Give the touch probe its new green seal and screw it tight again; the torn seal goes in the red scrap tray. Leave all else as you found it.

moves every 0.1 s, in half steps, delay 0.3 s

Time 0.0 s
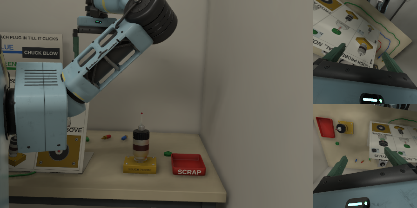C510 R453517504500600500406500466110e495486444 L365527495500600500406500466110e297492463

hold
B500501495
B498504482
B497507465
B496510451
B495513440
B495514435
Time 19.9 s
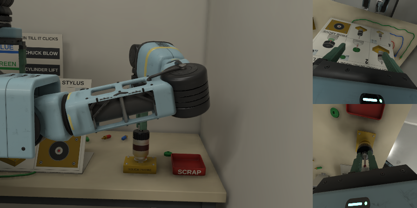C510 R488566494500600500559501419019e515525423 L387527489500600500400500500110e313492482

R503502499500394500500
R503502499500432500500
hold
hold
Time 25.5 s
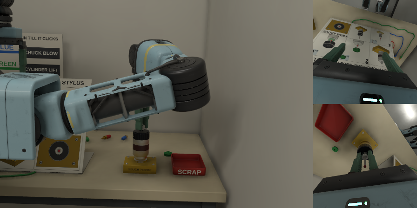C510 R489566494500600500465500406019e515522423 L388527489500600500400500500110e313492482

R500500500499384502500
R498500499500384500500
R498498499500384500500
R500498500499384502500
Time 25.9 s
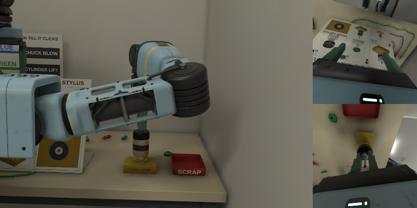C510 R489566494500600500550500414019e515524423 L387527489500600500400500500110e313492482

R501496498500386500500
R501496498500412500500
R501496498500456500500
hold
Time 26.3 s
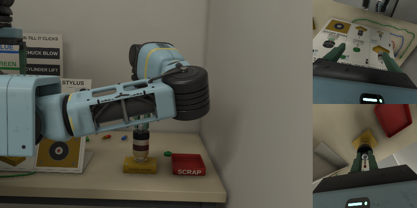C510 R488566495500600500599500483019e515526424 L387527489500600500400500500110e313492482

hold
R503496499498502499510
R503496499498502499507
hold
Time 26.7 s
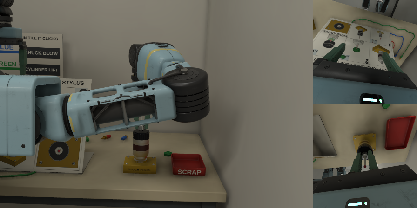C510 R488566495500600501599500513019e515526424 L387527489500600500400500500110e313492482

hold
R500500500500508500500
R500500500500548500500
R500500500500592500500
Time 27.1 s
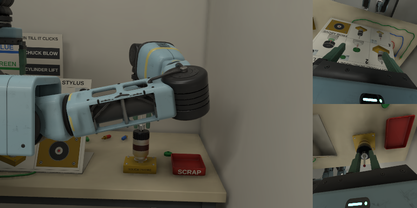C510 R489565494500600500599500513026e515525424 L388527489500600500400500500110e313492482

R500500500500612500500
R500500500500614500500
R500500500501614498500
R500500500501616498500
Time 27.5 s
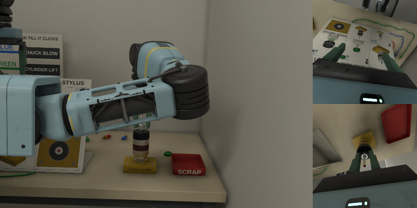C510 R489565495500600500594500467026e515524424 L388527489500600500400500500110e313492482

R498500499500616500500
R500500500500616500500
R500500500500616500500
R500500500500614500500
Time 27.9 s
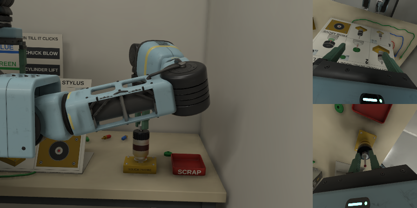C510 R489565494500600500535500406026e515522423 L387527489500600500400500500110e313492482

R500500500500614500500e499494497
R500502500501616498500
R500502500501616498500
R500500500502614501500
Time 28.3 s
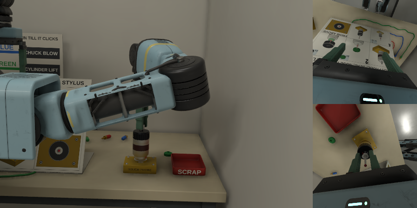C510 R489565494500600500451500413026e514520422 L388527489500600500400500500110e313492482

R500500500502614501500
R500500500500614500500
R500500500500614500500e487464495
R499500502500616500500
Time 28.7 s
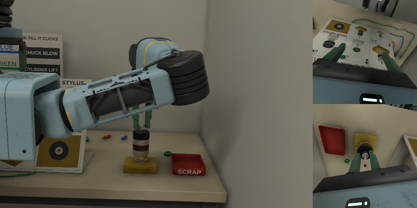C510 R489566494500600501402500481026e513516421 L387527489500600500400500500110e313492482

R497498501502616501500
R500500500502614501500
R500500500502614501500
R499500502500614500500e475454499
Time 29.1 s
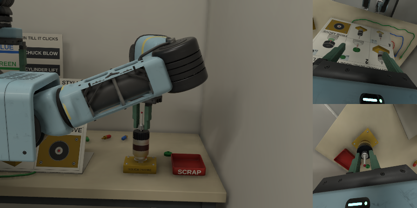C510 R489566494500600500423500564026e510508421 L387527489500600500400500500110e313492482

R499500502500614500500
R499500502502608501474
R500500500502568501500
hold
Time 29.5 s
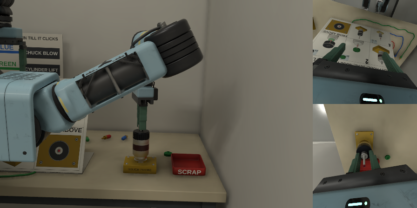C510 R489566494500600500499500600026e505499421 L388527489500600500400500500110e313492482

hold
R501500503501492498500
R501500503500450500500
R501500503500406500500
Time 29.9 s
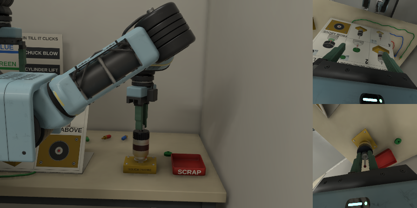C510 R488566494500600500539500592019e503495420 L387527489500600500400500500110e313492482

R503500503500388500500
R503500503500384500500
R503500503500382500500
R503500503500382500500e518536503
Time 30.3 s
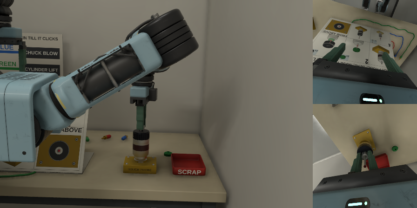C510 R488566494500600500494500600019e507502420 L387527489500600500400500500110e313492482

R503500503500382500500
R503500503500382500500
R503500503500382500500
R503500503500382500500
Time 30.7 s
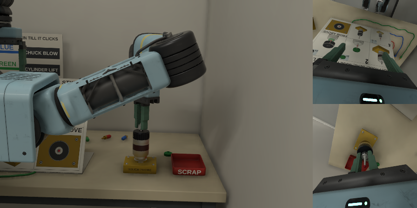C510 R488566494500600500414500551019e511510421 L387527489500600500400500500110e313492482

R501500503500384500500
R501500503502384501500
R501500503502382501500
R501500503500382500500
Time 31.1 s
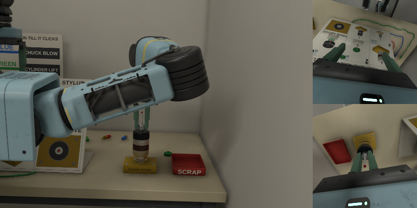C510 R488566494500600500406500467019e513517422 L387527489500600500400500500110e313492482

R501500503500382500500
R499500502500382500500
R499500502500382500500
R499502502500384500500
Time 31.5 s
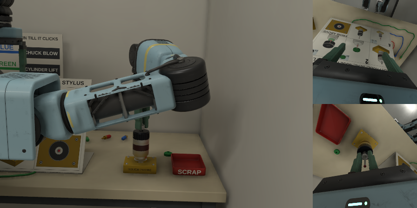C510 R489566494500600500455500411019e515522423 L388527489500600500400500500110e313492482

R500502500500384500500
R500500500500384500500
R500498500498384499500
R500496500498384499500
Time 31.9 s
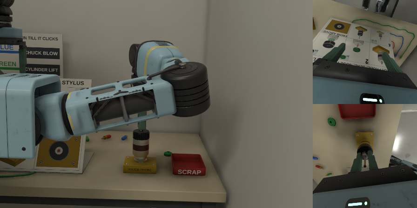C510 R489566494500600501540500408019e515524423 L387527489500600500400500500110e313492482

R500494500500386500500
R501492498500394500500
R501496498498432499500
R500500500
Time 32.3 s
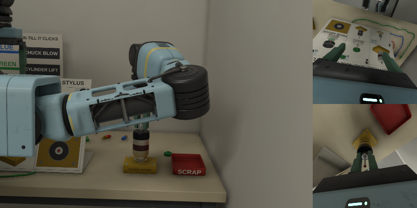C510 R488565495500600501599500483019e515525424 L388527489500600500400500500110e313492482

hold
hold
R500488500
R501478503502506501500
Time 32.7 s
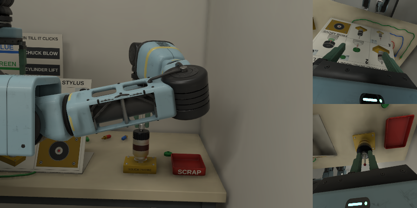C510 R488565494500600500599500513019e515525424 L387527489500600500400500500110e313492482

R502478518502544501500
R503488537500584500500
R503510555500600500500
R504530568500604500500
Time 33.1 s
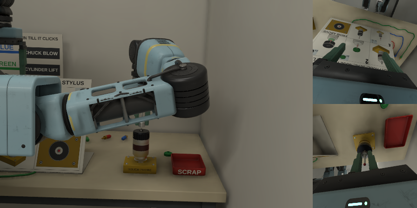C510 R489561496500600501600500498018e514521425 L388527489500600500400500500110e313492482

R507540571500606500500
R506544569503604499500
R505548560503604499500
R505552549502604501500
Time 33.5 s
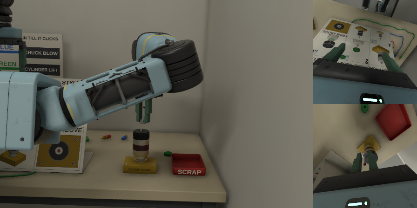C510 R490565507500600499577500436018e508508435 L387527489500600500400500500110e313492482

R505560538502604501500
R502566529502606501500
R501572520500606500500
R500574511500598500500
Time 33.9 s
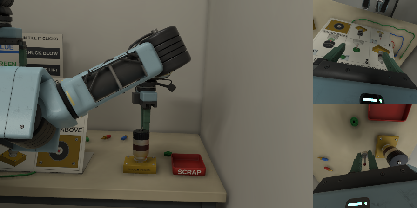C510 R492576519500600500508500400018e502505446 L387527489500600500400500500110e313492482

R500566504501560498500e489506524
R500552500502520501500e496510516
R501534498
R501520498500500500500
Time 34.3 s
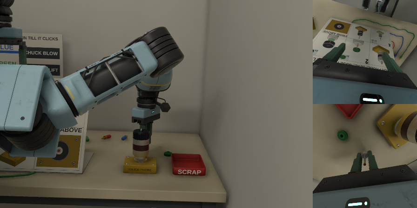C510 R492591523500600500439500421018e499506453 L387527489500600500400500500110e313492482

R500512500
hold
hold
R500506500
